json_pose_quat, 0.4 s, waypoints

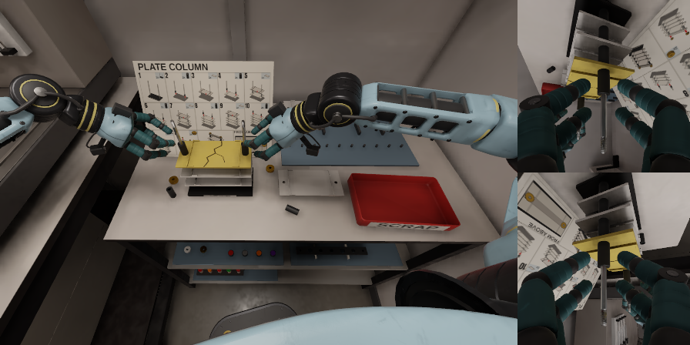R 489 -104 200, 42 55 -72, -80 60 -1, 28, tips 18 -22 131, 19 22 131, -19 22 131, -19 -21 131. L 545 119 199, 11 -69 -72, 99 15 1, 28, tips 18 22 131, 19 -22 131, -19 -22 131, -19 22 131. Base. Camera 125 -18 574, 58 -14 -80, -24 -97 0
{"right": {"position": [0.489, -0.104, 0.200], "rotation": [0.336, -0.416, 0.829, 0.165], "gripper": 0.028, "thumb": [0.018, -0.022, 0.131], "index": [0.019, 0.022, 0.131], "middle": [-0.019, 0.022, 0.131], "ring": [-0.019, -0.021, 0.131]}, "left": {"position": [0.545, 0.119, 0.199], "rotation": [0.286, 0.607, 0.700, -0.243], "gripper": 0.028, "thumb": [0.018, 0.022, 0.131], "index": [0.019, -0.022, 0.131], "middle": [-0.019, -0.022, 0.131], "ring": [-0.019, 0.022, 0.131]}, "base": [0.000, 0.000, 0.000]}

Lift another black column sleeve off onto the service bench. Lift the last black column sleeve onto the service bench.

{"right": {"position": [0.515, -0.070, 0.180], "rotation": [0.333, -0.415, 0.830, 0.168], "gripper": 0.025, "thumb": [0.018, -0.017, 0.131], "index": [0.019, 0.017, 0.131], "middle": [-0.019, 0.017, 0.131], "ring": [-0.019, -0.017, 0.131]}, "left": {"position": [0.552, 0.076, 0.181], "rotation": [0.282, 0.606, 0.702, -0.245], "gripper": 0.025, "thumb": [0.018, 0.017, 0.131], "index": [0.019, -0.017, 0.131], "middle": [-0.019, -0.017, 0.131], "ring": [-0.019, 0.017, 0.131]}}
